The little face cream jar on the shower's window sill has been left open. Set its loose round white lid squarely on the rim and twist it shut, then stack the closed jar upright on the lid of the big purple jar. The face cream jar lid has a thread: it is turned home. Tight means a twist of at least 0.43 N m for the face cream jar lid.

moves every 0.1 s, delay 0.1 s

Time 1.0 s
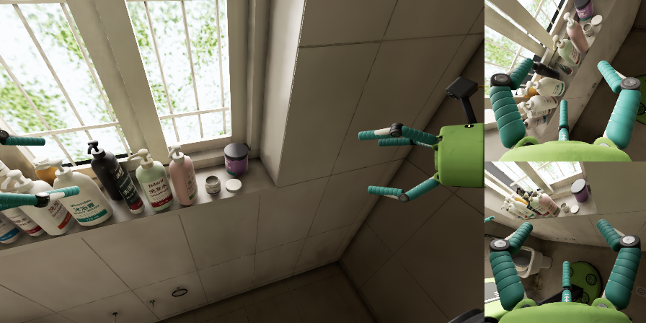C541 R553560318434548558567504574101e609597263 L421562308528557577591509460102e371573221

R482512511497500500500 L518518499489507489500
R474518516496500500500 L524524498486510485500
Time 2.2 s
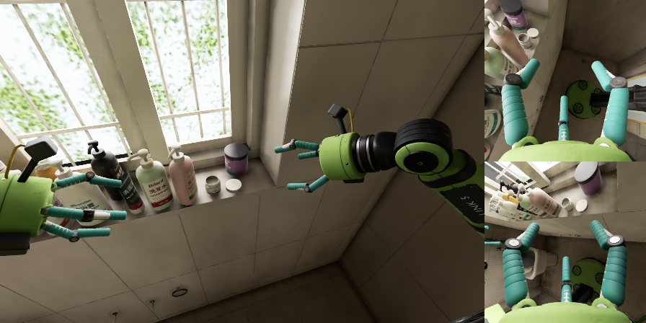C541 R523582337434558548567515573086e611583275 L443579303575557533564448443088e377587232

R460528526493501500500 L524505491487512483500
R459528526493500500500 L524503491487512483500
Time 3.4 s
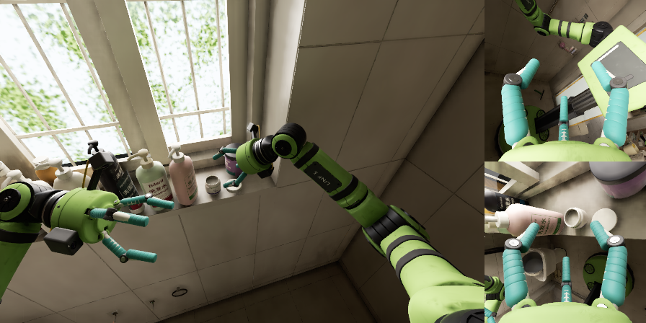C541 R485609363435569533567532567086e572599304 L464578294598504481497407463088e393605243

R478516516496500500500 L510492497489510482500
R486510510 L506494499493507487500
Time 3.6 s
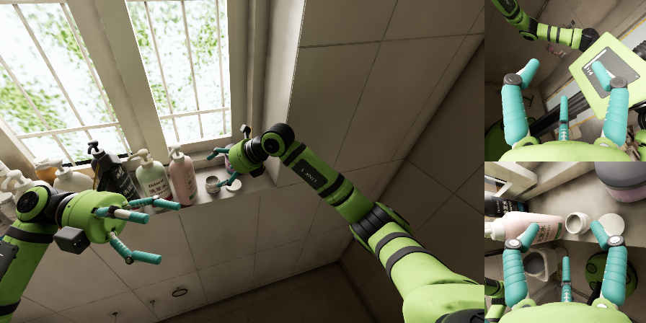C541 R481613366436570531568534565086e567599306 L466576293596492475484406471088e397608245

R493505505
L501499500499501498500
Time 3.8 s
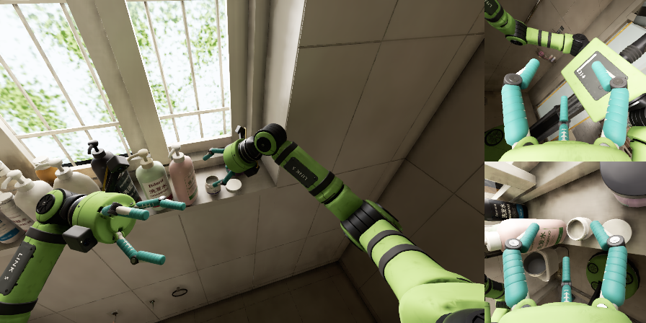C541 R477615368436571529568535565086e563598307 L467575293594481471474406477088e400611246

hold
hold
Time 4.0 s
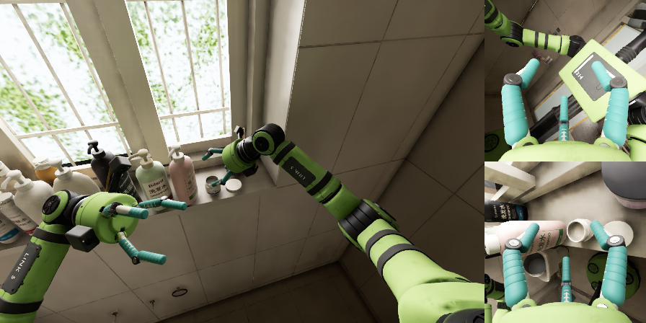C541 R477615369435571529568535565086e562598307 L467575293593479470472407478088e401611246

R499502500 L500499500499500499500
R494511503 L502497500496503494500
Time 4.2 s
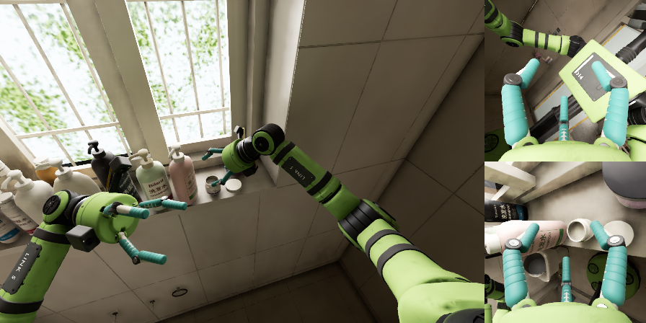C541 R477615369435571529568535565086e562598308 L467575293593479470472406478088e401611246

R488521505 L504494500493506488500
R484529506 L506492501490509483500
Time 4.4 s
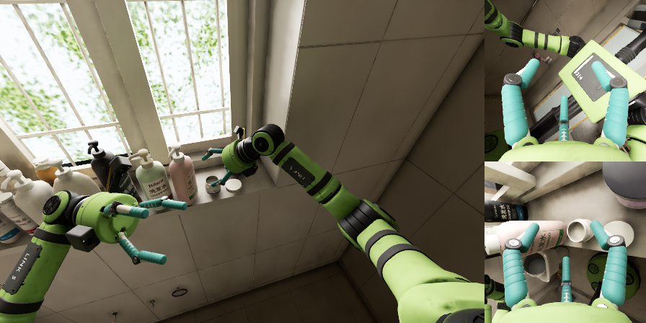C541 R476616369435571529568535565086e562599307 L467574293593477470471407480088e401612246

R485531506 L505492503489510481500
R488527505 L504492505488509480500
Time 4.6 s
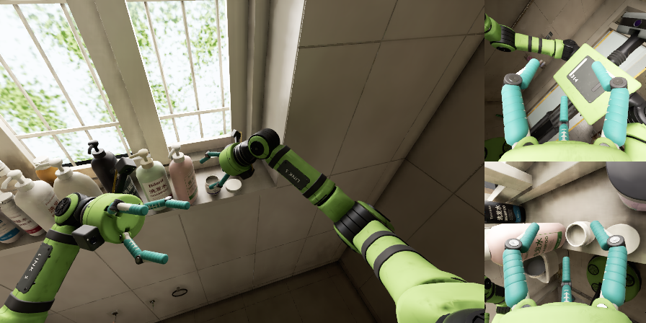C541 R474620370436571529568535565086e559600307 L468573293589468467462409486088e404614247

R491521504 L503493505489509481500
R495513502 L502495503492506486500
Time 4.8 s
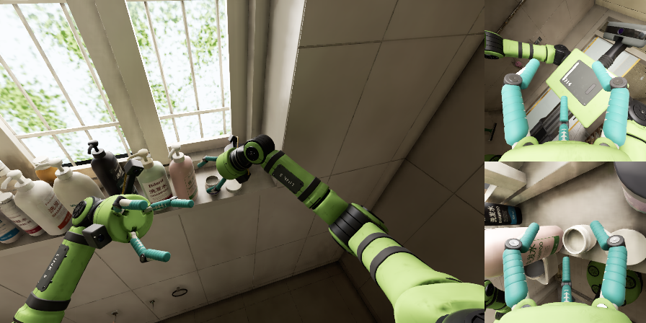C541 R471625371435571529568535565086e557601307 L469572294582456465451413495088e409616248

hold
hold
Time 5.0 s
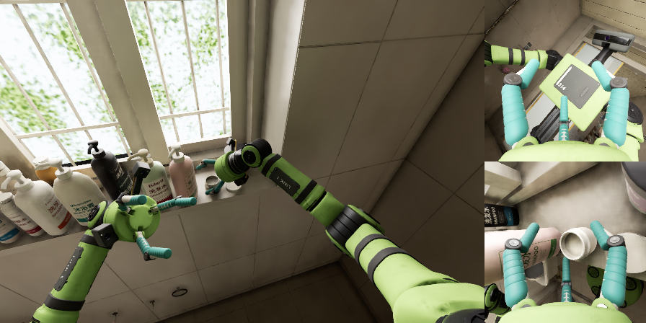C541 R470628371435571529568535565086e556602306 L469571294576446464442418502088e413618248

R500501500500500500462
hold
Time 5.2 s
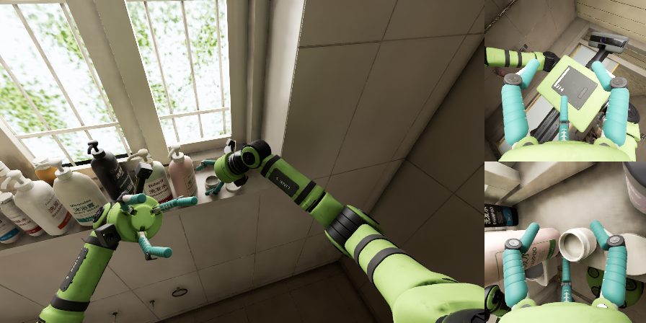C541 R470629372435571529568535565086e555602306 L469571294574444464441420503088e414619248

R500500500
hold
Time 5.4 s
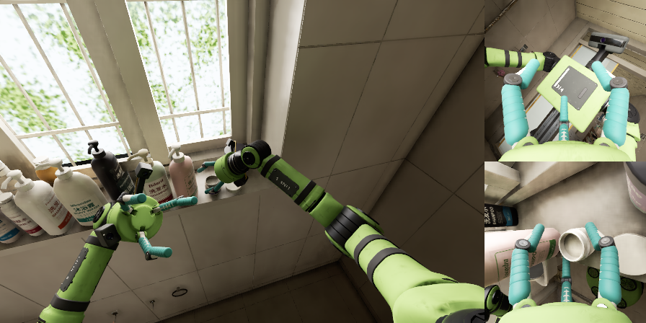C541 R470629372435571529568535565063e556602306 L469571295574443464441420503088e414619248

R500499500
R501493499
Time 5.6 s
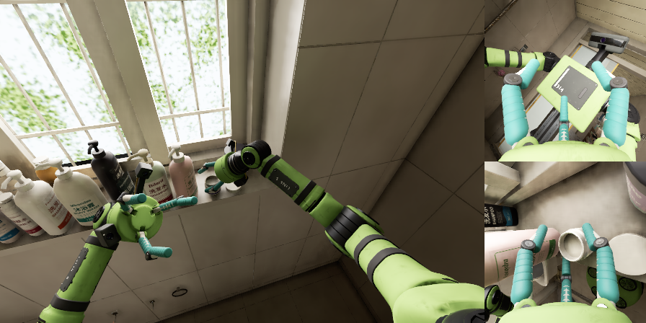C541 R470629371435571529568535565062e556602306 L469571294574444464441420503088e414619248

R503486499
R505478498
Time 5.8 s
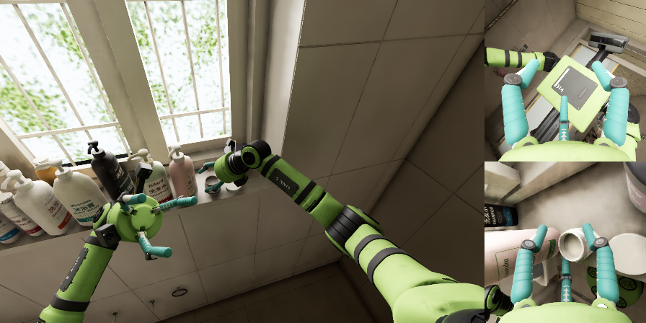C541 R470628371435571529568535565062e556602306 L469571294574444464441420503088e414619248

R506473497
R506472497
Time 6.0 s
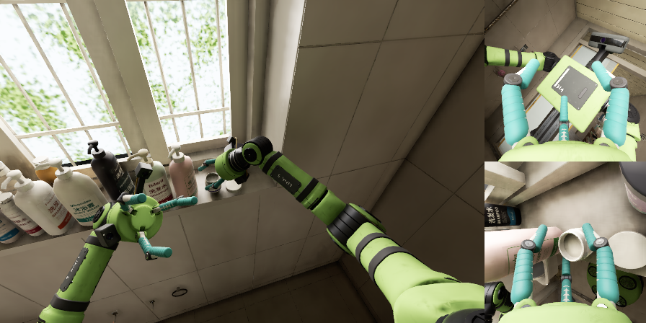C541 R471623371435571529568535565062e557600307 L469571294574444464441420503088e414619248

R506473498
R504482498
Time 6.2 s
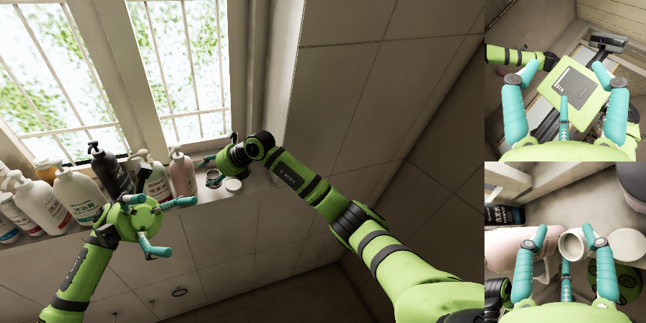C541 R472620371435571529568535565062e558600308 L469571294574444464441420503088e414619248

hold
hold
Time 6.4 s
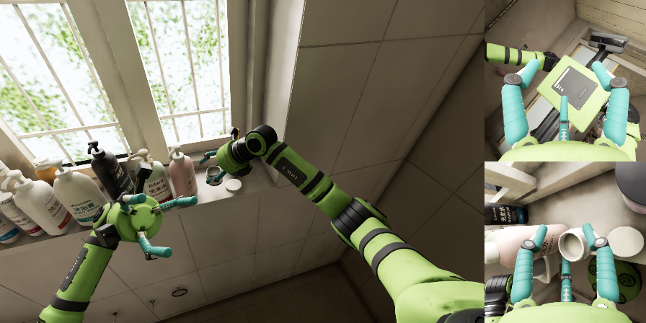C541 R473617370435571529568535565062e558598308 L469571294574444464441420503088e414619248

R500499500
hold
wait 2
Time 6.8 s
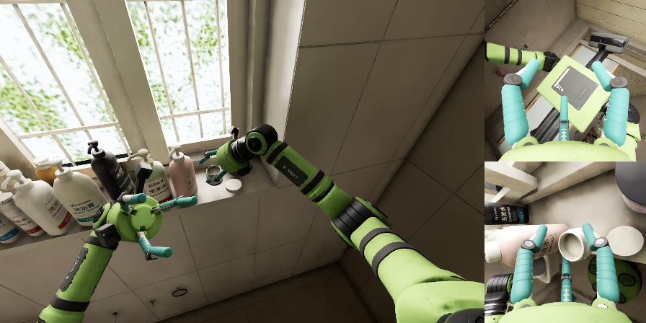C541 R473616370435571529568535565062e559598308 L469571294574444464441420503088e414619248

Le493496500
Le487493501
R502495500 L500499501498501498500e488493502
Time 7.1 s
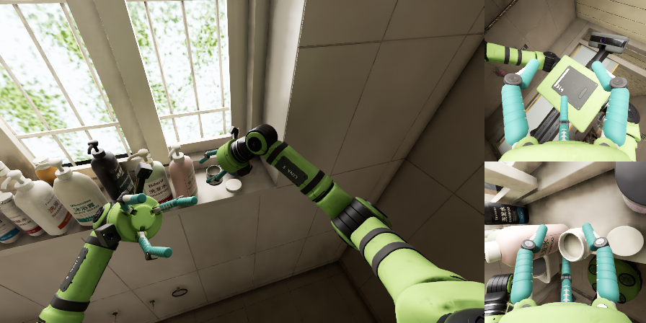C541 R473616370435571529568535565062e559598309 L470571294574444464441420503088e412618248

R506482498500501500500 L500497503495504492500e502500502
R511466497 L501496507491506485500
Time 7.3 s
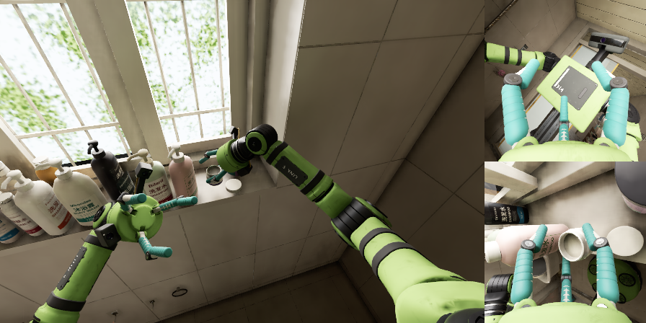C541 R473616370435571529568535565062e559598309 L469570294574443464440420504088e411617248

R516451495 L502496509489507481500
R518443492499501500500 L503498511488507480500
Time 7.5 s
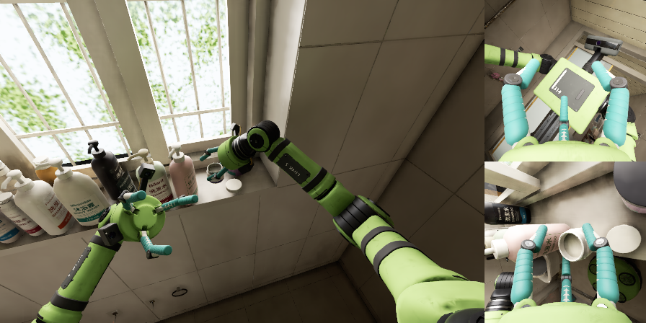C541 R475612370436570530568535564062e560597309 L470570295569437465435424509088e413618249

R519436488e508476511 L501499512487507480500
R517434484500501500500 L500500513487507480500
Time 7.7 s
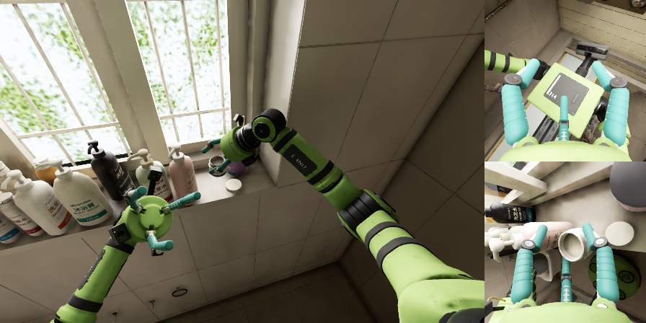C541 R477603369436570530568535564062e562593311 L470569297560427467428433517088e418620249

R515433479 L500502514487507479500
R511435474500501500500 L500504516487506479500
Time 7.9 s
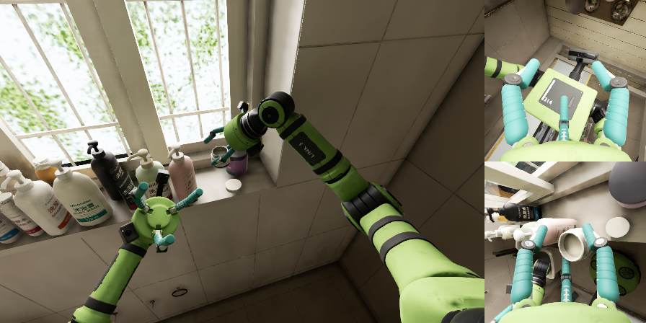C541 R481589366436570531569535563062e564587313 L470569300547416471420446526088e426623249

R507437467 L501505517487506480500
R503441460499501500500 L501507517486506480500
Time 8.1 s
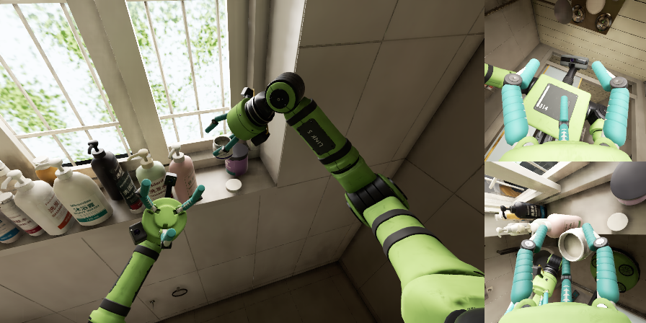C541 R483581363436570531569535563062e564585314 L470570302538411475416455531088e429624249

R497447453 L502510517486505480500
R491453447500501500500 L503512518485505480500
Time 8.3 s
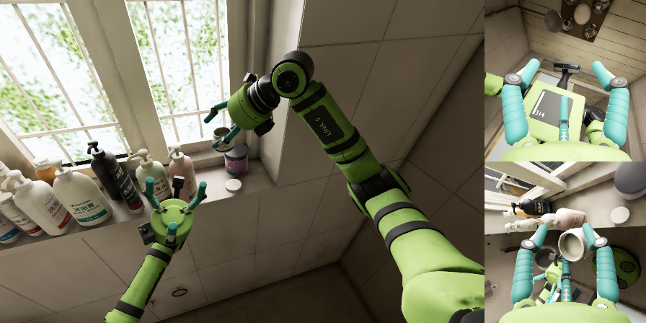C541 R483569355436570531570536562062e563577317 L470571306524405483413471539088e437625248

R485462441e490469509 L504514519485504480500
R481470438500501500500e493463508 L504512517487504483500e526501498
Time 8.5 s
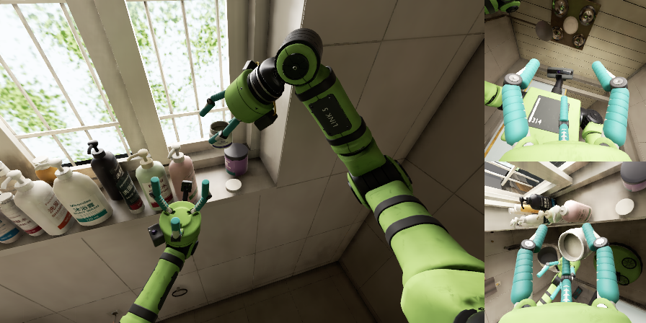C541 R482563348436570532570536562062e563575318 L470573308516402488411481542088e440626248

R477480436e490464507 L503509511491502489500e515500499
R475490436e488465506 L502504505496501495500e504499500
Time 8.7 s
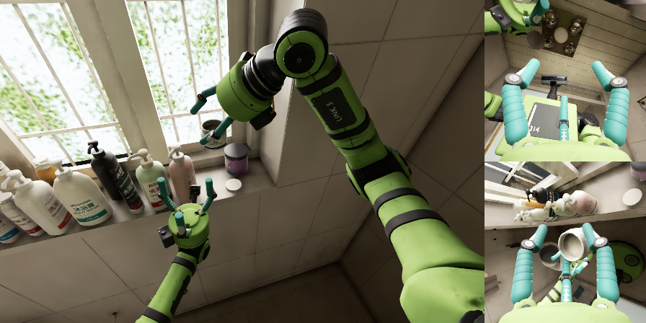C541 R479557339437570533571535561062e561570319 L471575311504400497411495545088e446626247

R474502440499500500500e484476505
R477513449e482486503 Le500500500
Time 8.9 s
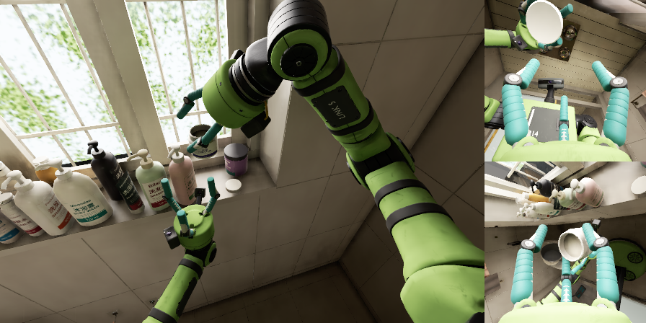C541 R475554328437570533571535561062e559564320 L472576312500400500411500546088e447626247

R484524465
R491530481
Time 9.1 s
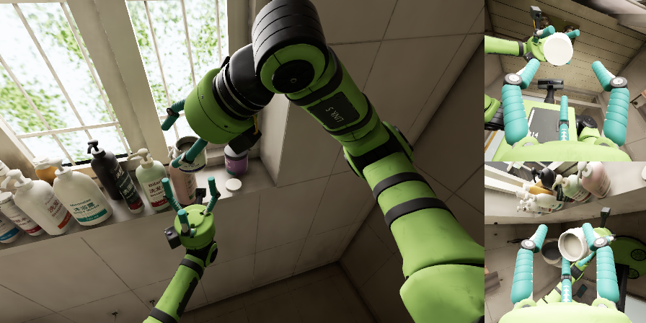C541 R471555319437570533571535561062e557560321 L472576312500400500411500546088e447626247

R497532492
R500526498
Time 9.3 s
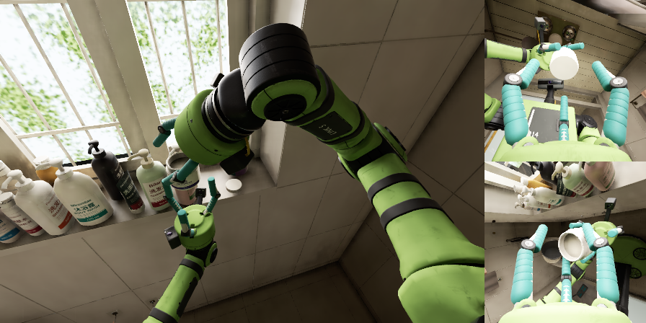C541 R469560314437570533571535561062e555562321 L472576312500400500411500546088e447626247

R500516499
hold
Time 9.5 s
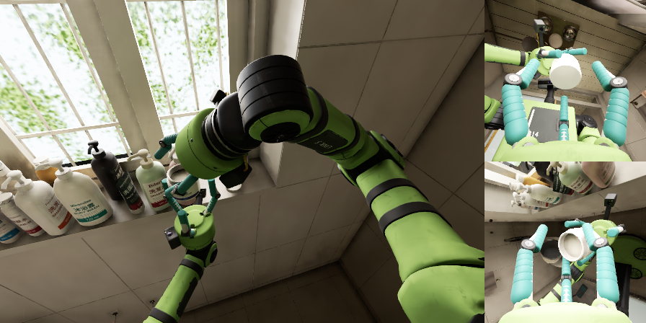C541 R469566314437570533571536561062e556566320 L472576312500400500411500546088e447626247

hold
R500500500 L499500500500500500460
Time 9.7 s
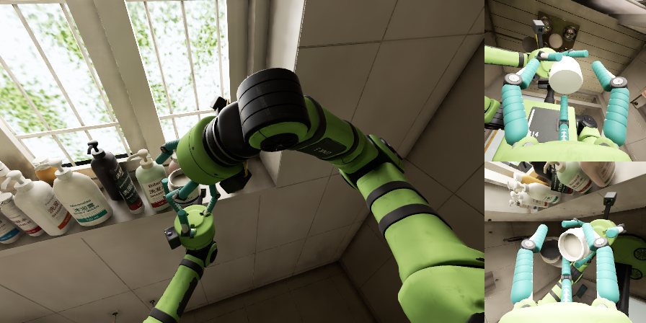C541 R469567314437570532571536561062e556567320 L472576312500400500411500546088e447626247

L500500500500500500460
L500500500500500500460
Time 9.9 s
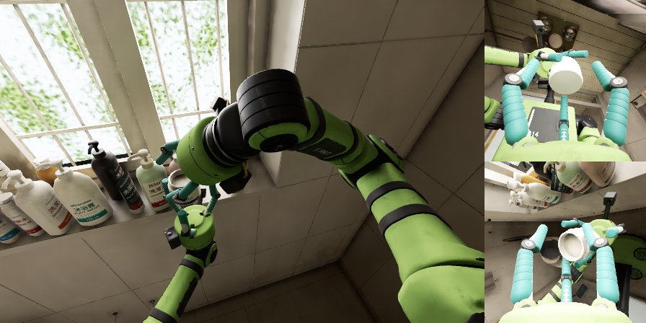C541 R469567314437571532571536561062e557567320 L472576312500400500411500546087e447626247

L500500500500500500466
hold
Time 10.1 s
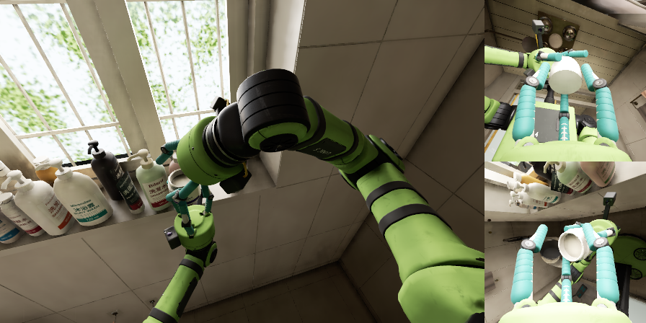C541 R469567314437570533571536561062e556567320 L472576312500400500411500546053e447626247

hold
hold
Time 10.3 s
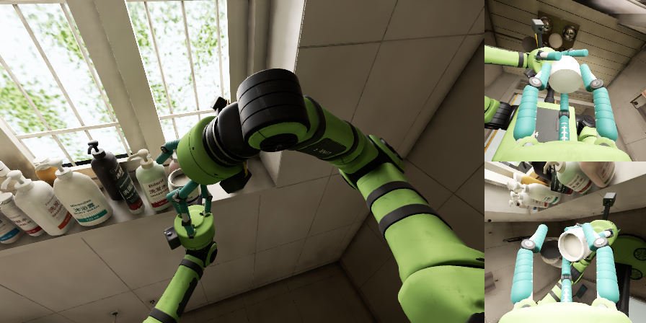C541 R469567314437570533571535561062e557567320 L472576312500400500411500546052e447626247

hold
R500500499500500500523
hold
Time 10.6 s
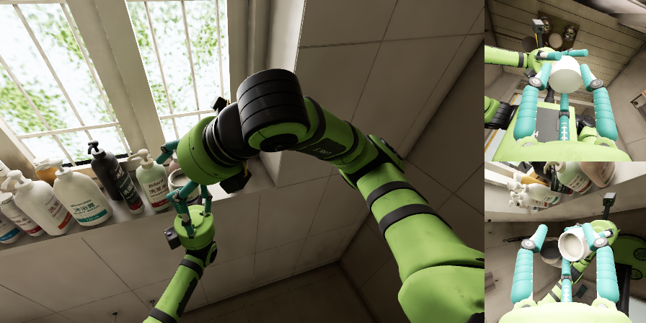C541 R469567314437570533571535561062e557567320 L472576312500400500411500546052e447626247

hold
hold
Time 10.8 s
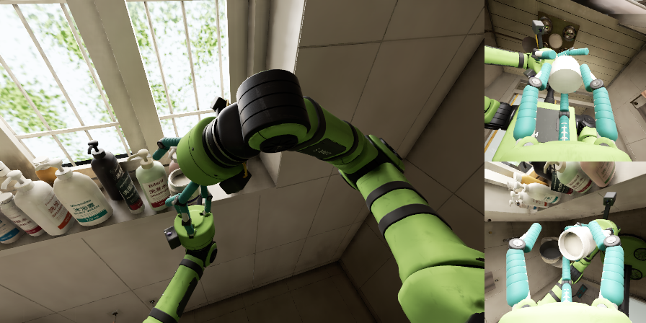C541 R469567314437570533571535561085e556567320 L472576312500400500411500546052e447626247

R502496500
R507484497
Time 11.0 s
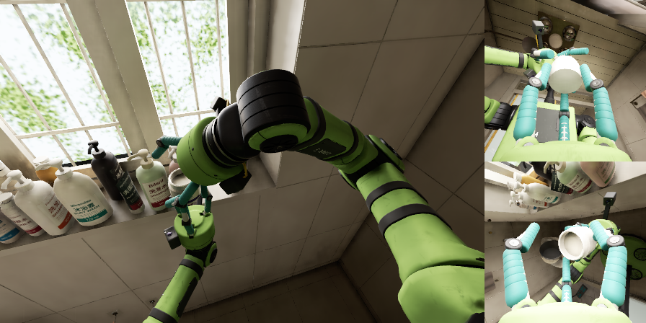C541 R469567314437570533571535561085e556567320 L472576312500400500411500546052e447626247

R513472499500501500500
R518462508500503500500
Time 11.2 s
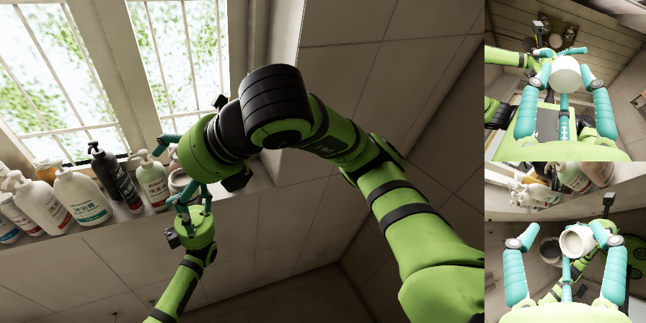C541 R470565313437570533571535561085e557566320 L472576312500400500411500546052e447626247

R520463524500505499500 L500499499500508500500
R519471543500506500500 L500499500500527500500
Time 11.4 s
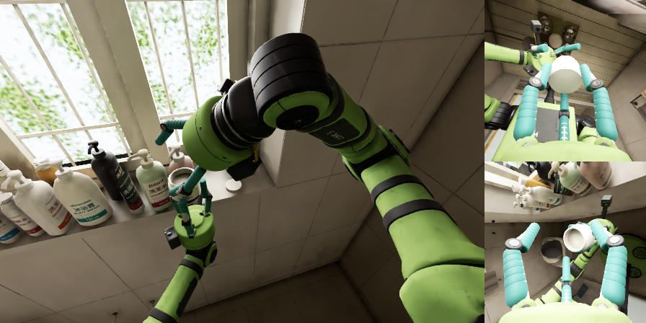C541 R473559314438570534572535559085e557562321 L472576312500400500411500546052e447626247

R517486557500506500500 L500499501500547500500
R515502565500506500500 L500500501500560500500
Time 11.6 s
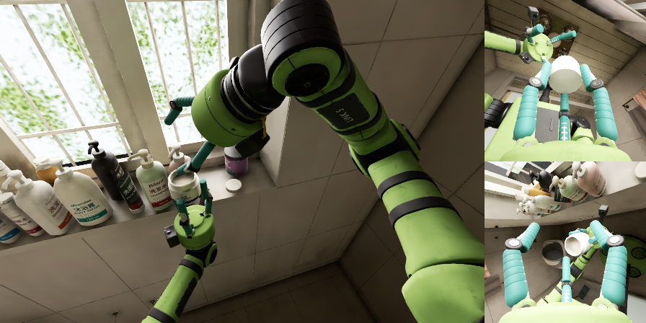C541 R477553324439571536575535556085e561559320 L472576312500400500425500566052e444626249

R514516565500507500500 L500500501500564500500
R514528561500507500500 L500500500500565500500
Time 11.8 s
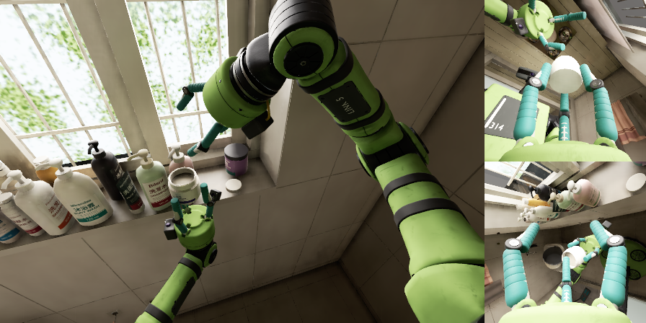C541 R479554332440571538576535554085e563560320 L472576312500400500445500584052e443625249

R514537555500507500500 L500499499500565500500
R513546549501506500500 L500500499500565500500
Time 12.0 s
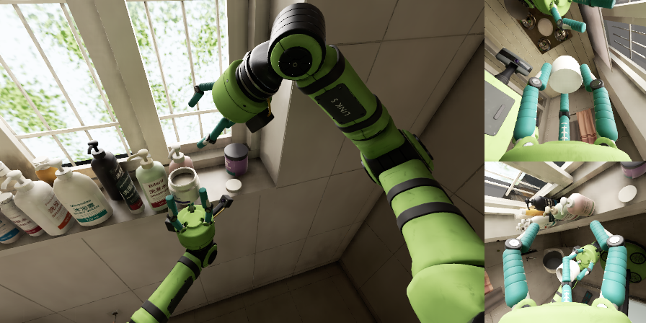C541 R481558342442571540578536551085e566563319 L472576312500400500479500598052e439624251

R513552544501506500500 L500500500500565500500
R512557538501506500500 L500500500500565500500
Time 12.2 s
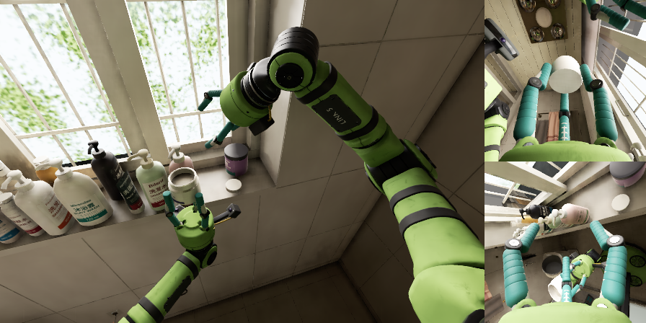C541 R484568352444571542580535548085e570570317 L472576312500400500526500597052e435622254

R512560533500506500500 L500499500500565500500
R512562527500506500500 L500499500500565500500
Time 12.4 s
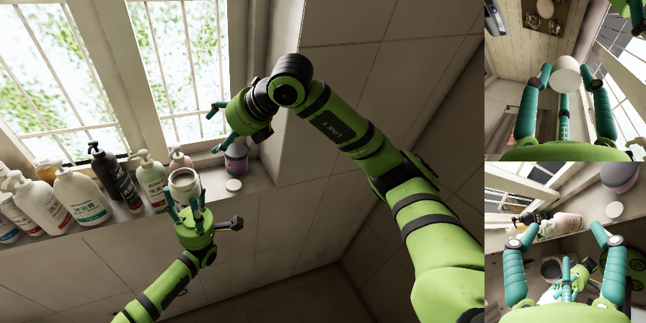C541 R485575357445571544581535546085e572573315 L472576312500400500552500586052e434621255

R512564523500506500500 L500499500500557500500
R512564520501505500500 L500500500500538500500
